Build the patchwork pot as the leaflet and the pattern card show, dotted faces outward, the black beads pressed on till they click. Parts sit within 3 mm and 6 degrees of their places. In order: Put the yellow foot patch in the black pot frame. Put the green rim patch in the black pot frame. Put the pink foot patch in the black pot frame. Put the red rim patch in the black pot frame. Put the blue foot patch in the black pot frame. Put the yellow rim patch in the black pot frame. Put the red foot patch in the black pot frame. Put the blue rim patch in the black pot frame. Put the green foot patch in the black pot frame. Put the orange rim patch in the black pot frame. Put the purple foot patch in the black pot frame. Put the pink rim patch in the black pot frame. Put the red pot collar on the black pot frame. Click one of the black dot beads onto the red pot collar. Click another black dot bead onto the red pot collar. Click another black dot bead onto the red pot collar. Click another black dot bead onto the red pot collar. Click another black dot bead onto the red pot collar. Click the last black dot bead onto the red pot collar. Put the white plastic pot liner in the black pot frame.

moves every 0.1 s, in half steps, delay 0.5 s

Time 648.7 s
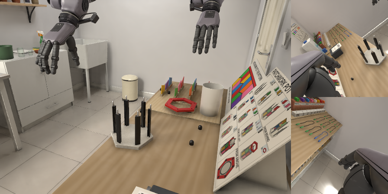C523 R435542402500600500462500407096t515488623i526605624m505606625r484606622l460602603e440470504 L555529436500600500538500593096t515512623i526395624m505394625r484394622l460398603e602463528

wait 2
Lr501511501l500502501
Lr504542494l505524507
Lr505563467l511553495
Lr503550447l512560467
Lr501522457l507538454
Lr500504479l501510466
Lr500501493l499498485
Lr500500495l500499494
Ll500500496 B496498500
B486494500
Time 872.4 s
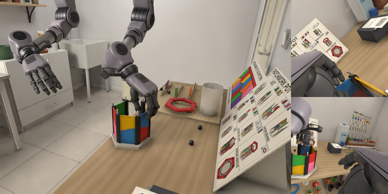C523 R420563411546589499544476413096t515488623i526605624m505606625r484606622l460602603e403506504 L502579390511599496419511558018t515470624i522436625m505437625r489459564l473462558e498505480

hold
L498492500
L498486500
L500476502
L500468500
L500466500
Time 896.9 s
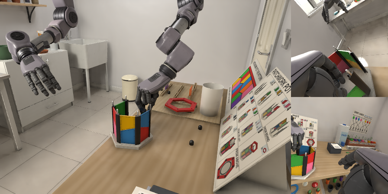C523 R421563408546589499545476414096t515488623i526605624m505606625r484606622l460602603e402506501 L504580404495600498594506535012t515466624i522440625m505440625r488458557l472460552e549488476

L500496500
hold
L500498500
hold
hold
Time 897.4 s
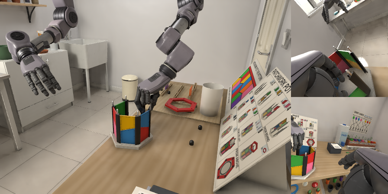C523 R421563408546589499545476414096t515488623i526605624m505606625r484606622l460602603e402506501 L504580404495600498594506535017t515469624i522437625m505437625r489460565l473462559e549488476

L500496500
L500486500
L500476500
L500466500
L500462500
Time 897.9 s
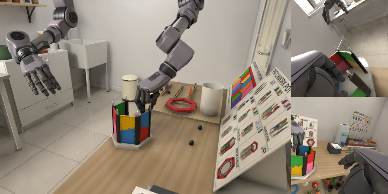C523 R421563408546589499545476414096t515488623i526605624m505606625r484606622l460602603e402506501 L504579404495600498594506535017t515469624i522437625m505437625r489460566l473462559e550488476

L500462500
L498470500
L500482500
L502488500500494500500
L502486500500486500500
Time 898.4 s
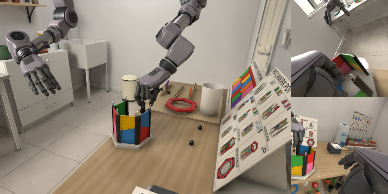C523 R421563408547589499545476414096t515488623i526605624m505606625r484606622l460602603e402506501 L504573405495600498594506535017t515469624i522437625m505437625r489460566l473462559e555484477

L500482500500478500500
L502480500500470500500
L508482497500464500500
L514486497500462500500
L516490497500462498500
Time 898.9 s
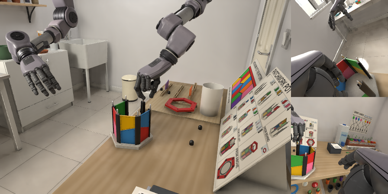C523 R421563408547589499545476414096t515488623i526605624m505606625r484606622l460602603e402506501 L505566404495600497592506538017t515469624i522437625m505437625r489460566l473462559e558480478

L518494496500462498500
L518498494500462500500
L519500492500462498500
L520502494500462498500
L520502496500462500500
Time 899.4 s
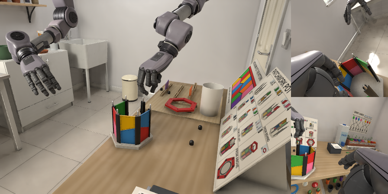C523 R421563408547588499545476414096t515488623i526605624m505606625r484606622l460602603e402506501 L506562404496600497579505561017t515469624i522437625m505437625r489460566l473462559e558478484

L522502496500462498500
L522502494500462498500
L519502492500462500500
L519500492502462500500
L522500494502462498500
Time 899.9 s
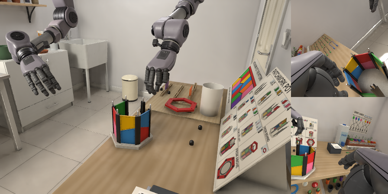C523 R420563408546589499545476414096t515488623i526605624m505606625r484606622l460602603e402506501 L511561402498600496552504585017t515469624i522437625m505437625r489460566l473462559e553479492

L520500494500462498500
L519500492500462500500
L519500492500462500500
L521502492500462500500
L522502494502462500500
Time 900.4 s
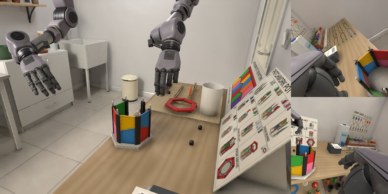C523 R421563408546589499545476414096t515488623i526605624m505606625r484606622l460602603e402506501 L517561401499600497519503598017t515469624i522437625m505437625r489460566l473462559e548481496

L522502494502464500500
L520502494500464500500
L520502494500462500500
L520500494502462498500
L520500494502464500500
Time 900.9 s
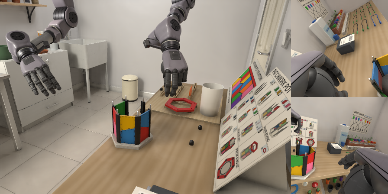C523 R421563408546589499545476414096t515488623i526605624m505606625r484606622l460602603e402506501 L523561399500600498479502598017t515469624i522437625m505437625r489460566l473462559e544485496

L519500492502464500500
L522500494502462500500
L519500492500464500500
L520500494500464500500
L522500494502464500500
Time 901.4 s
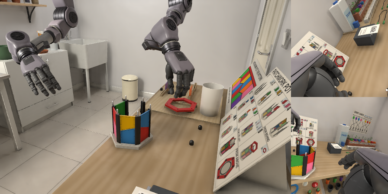C523 R421563408546589499545476414096t515488623i526605624m505606625r484606622l460602603e402506501 L529561397500600499446501584017t515469624i522437625m505437625r489460566l473462559e540489493

L520500494502464500500
L516500495500468500500
L512500495500474500500
L512502497502480500500
L508502497500488500500
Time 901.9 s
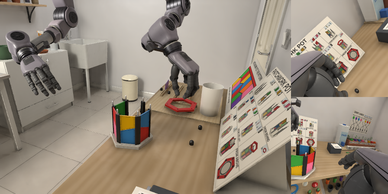C523 R421563408546589499545476414096t515488623i526605624m505606625r484606622l460602603e402506501 L534562396500600499422500563017t515469624i522437625m505437625r489460566l473462559e538492488

L504500500500496498500
hold
hold
hold
B497500500
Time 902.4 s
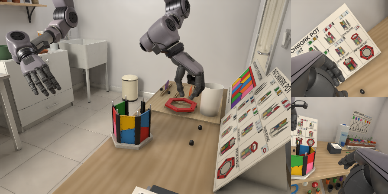C523 R421563408546589499545476414096t515488623i526605624m505606625r484606622l460602603e402506501 L538562395499600500408499539017t515469624i522437625m505437625r489460566l473462559e537495482

B490499500
L500500502 B480497500
B470496499
B460495499
B453494499
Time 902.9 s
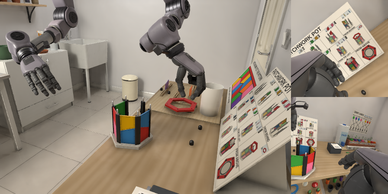C523 R421563408546589499545476414096t515488623i526605624m505606625r484606622l460602603e402506501 L539562394500600500407500538017t515469624i522437625m505437625r489460566l473462559e537495481

B446493499
B441493499
B436492499
B435492499
B434492499
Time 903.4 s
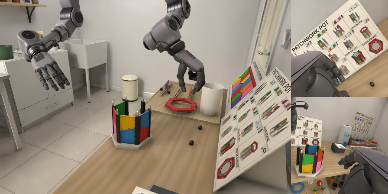C523 R425563425546589499545476414096t515488623i526605624m505606625r484606622l460602603e406506519 L543562412500600500408500538017t515469624i522437625m505437625r489460566l473462559e541495499

B435492498
B437492498
B439492499
B444493499
B450494499
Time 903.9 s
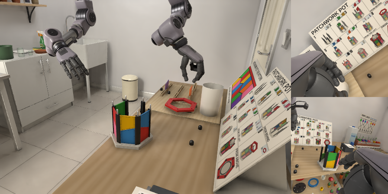C523 R433563456546589499544476414096t515488623i526605624m505606625r484606622l460602603e414506546 L551562442500600500408500538017t515469624i522437625m505437625r489460566l473462559e548495525

B458495499
B467496500
B476497500
B485498500
B494499500
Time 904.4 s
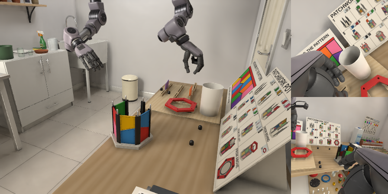C523 R441563489546589499544476413096t515488623i526605624m505606625r484606622l460602603e423506580 L559562474500600500408500539017t515469624i522437625m505437625r489460566l473462559e557495558

hold
hold
hold
hold
L500506500
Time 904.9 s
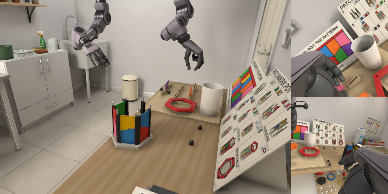C523 R445563503546589499544476413096t515488623i526605624m505606625r484606622l460602603e427506596 L563562488500600500408500539017t515469624i522437625m505437625r489460566l473462559e561495574

L502514500
L502522500
L502530502
L502536504
L502538504
L504538504500498500500
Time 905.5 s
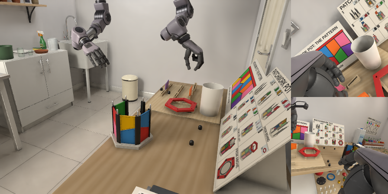C523 R445563502546589499544476413096t515488623i526605624m505606625r484606622l460602603e427506596 L563563487500600500408500539017t515469624i522437625m505437625r489460566l473462559e561495574

L504538502
L502538500
L502538502
L502540502
L500540502
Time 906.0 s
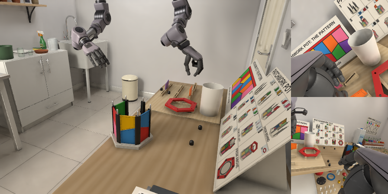C523 R445563503546589499544476413096t515488623i526605624m505606625r484606622l460602603e427506596 L563572488500600500408500539017t515469624i522437625m505437625r489460566l473462559e557497573

L498536502
L498532500
L500524500
L502516500
L502508500
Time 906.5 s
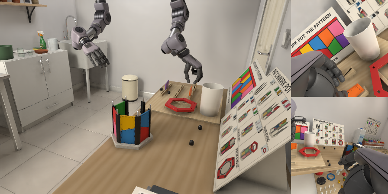C523 R445563503546589499544476413096t515488623i526605624m505606625r484606622l460602603e427506596 L564581488500600500408500538017t515469624i522437625m505437625r489460566l473462559e554499571

hold
L500500500
hold
hold
hold
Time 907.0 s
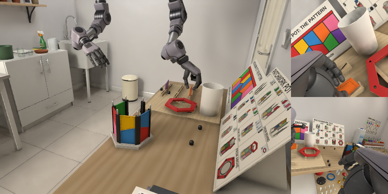C523 R445563503546589499544476413096t515488623i526605624m505606625r484606622l460602603e427506596 L564589489500600500408500538017t515469624i522437625m505437625r489460566l473462559e550501569

L500500498
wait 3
Lt500499500i500501500m500502500
Lt500495500i500504500m500505500
Lm500505500
Lt500496500i500504500m500505500
Lt500496500i500504500m500505500
Lt500496500i500504500m500505500
Lt500496500i500505500m500505500
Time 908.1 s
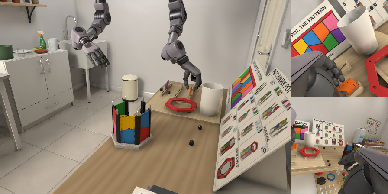C523 R445563503546589499544476413096t515488623i526605624m505606625r484606622l460602603e427506596 L564590488500600500408500538017t515469624i522437625m505437625r489460566l473462559e550501569

Li500505500m500501500
Lt500499500m500502499
Lt501493498i500502499m500504498
Lt502486495i500504497m500507496r500500497l500500497
Lt502481493i500507497m500509496
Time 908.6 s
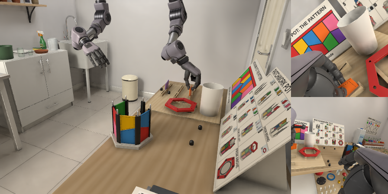C523 R445563503546589499544476413096t515488623i526605624m505606625r484606622l460602603e427506596 L564590488500600500408500538004t515463624i521443625m505445626r489460566l473462559e550501569

Lt502483493r500500497
Li499508497r500500497l500500498
Lm500509495l500500498
Lr500500497l500500498
L498492500
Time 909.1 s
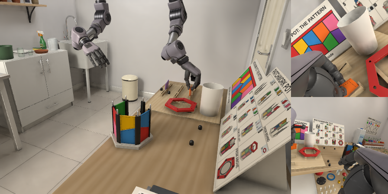C523 R445563503546589499544476413096t515488623i526605624m505606625r484606622l460602603e427506596 L564590488500600500408500538000t515462624i521446625m505447625r489460565l473462559e550501569

L498484500t502483494r500499497l500499498
L500476500
L502468500
L502460502m500508496r500499498l500499498
L502456500
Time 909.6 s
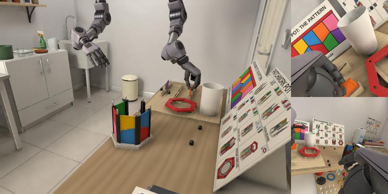C523 R445563503546589499544476413096t515488623i526605624m505606625r484606622l460602603e427506596 L564590488500600500408500538000t515461624i521447625m505447625r489460560l473462555e550501569

L500456498
L500460498
L500462500
L498464502
L498474500
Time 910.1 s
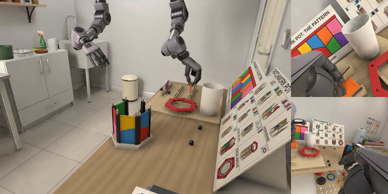C523 R445563503547588499544476413096t515488623i526605624m505606625r484606622l460602603e427506596 L564581488500600500408500538000t515461624i521446625m505447625r488458556l472461552e555498572

L500484500
L502486500500510500500
L502482500500522500500
L500478500500530500500
L500478500500534502500
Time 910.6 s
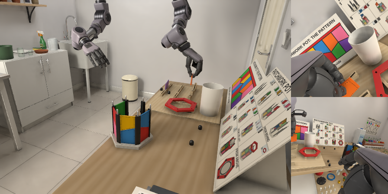C523 R445563503547588499544476413096t515488623i526605624m505606625r484606622l460602603e427506596 L564571488500600500408500538000t515461624i521446625m505447625r488458556l472460551e559496574

L498476500500536502500
L498476500500536500500
L492478501500536500500
L488480503500536500500
L484484503500536500500
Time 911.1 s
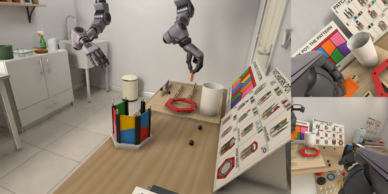C523 R445563503547589499544476413096t515488623i526605624m505606625r484606622l460602603e427506596 L564565488500600500416500554000t515461624i521446625m505447625r488458556l472460551e566491578

L480488504500536502500
L478490506498536502500
L479492508498536500500
L477494508500538500500
L478494506500536502500
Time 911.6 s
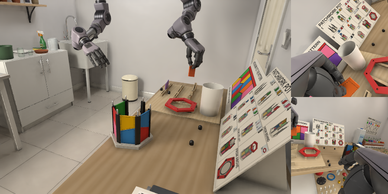C523 R445563503547588499544476413096t515488623i526605624m505606625r484606622l460602603e427506596 L562560489500600501436500577000t515461624i521446625m505447625r488458556l472460551e574485581

L478496504500536502500
L476498506500536500500
L474498506500536500500
L476496504500536502500
L478496504500538502500
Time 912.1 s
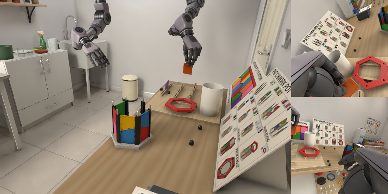C523 R445563503546589499544476413096t515488623i526605624m505606625r484606622l460602603e427506596 L557557490500600500467500594000t515461624i521446625m505447625r488458556l472460551e579479583

L478496506500536500500
L476496506500536500500
L476496506500536502500
L478498506500536502500
L477498508500536500500
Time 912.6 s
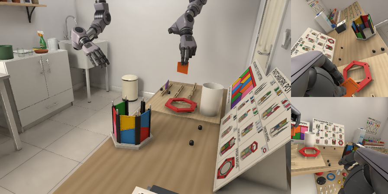C523 R445563503546589499544476413096t515488623i526605624m505606625r484606622l460602603e427506596 L550556492500600500500500600000t515461624i521446625m505447625r488458556l472460551e583475583

L474498506500536500500
L476498506500536500500
L478496506500536500500
L476494506500538500500
L476496506502538502500
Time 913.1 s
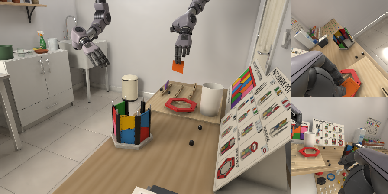C523 R445563503546589499544476413096t515488623i526605624m505606625r484606622l460602603e427506596 L544555493500600500535500594000t515461624i521446625m505447625r488458556l472460551e586472581

L476496506502536502500
L476494504500536500500
L476496506500536500500
L480496506500534500500
L482496504500530500500
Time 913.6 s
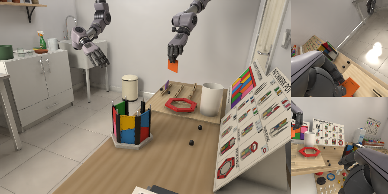C523 R445563503546589499544476413096t515488623i526605624m505606625r484606622l460602603e427506596 L537554495500600499565500576000t515461624i521446625m505447625r488458556l472460551e589470577

L486498503502522500500
L488498503502516502500
L494498503500508502500
hold
hold
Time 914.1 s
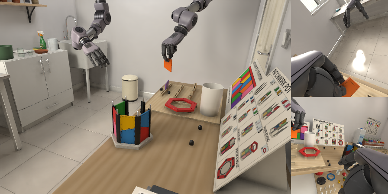C523 R445563503546589499544476413096t515488623i526605624m505606625r484606622l460602603e427506596 L531553497500600499587500550000t515461624i521446625m505447625r488458556l472460551e592470569

hold
B503500500
B510501500
B519503500
B529504500
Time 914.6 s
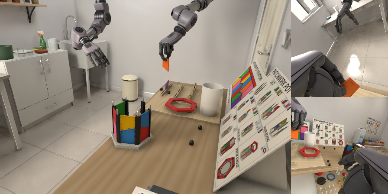C523 R445563503546589499544476413096t515488623i526605624m505606625r484606622l460602603e427506596 L529553498499600500592501539000t515461624i521446625m505447625r488458556l472460551e592470567

B539505500
L498500496 B546506500
B554507500
B558508500
B562508500
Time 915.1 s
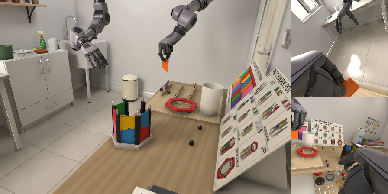C523 R443563497547589499544476413096t515488623i526605624m505606625r484606622l460602603e426506592 L527553492499600500592501539000t515461624i521446625m505447625r488458556l472460551e591470563

B565509500
B568509500
B566508500
B564508500
B561508500
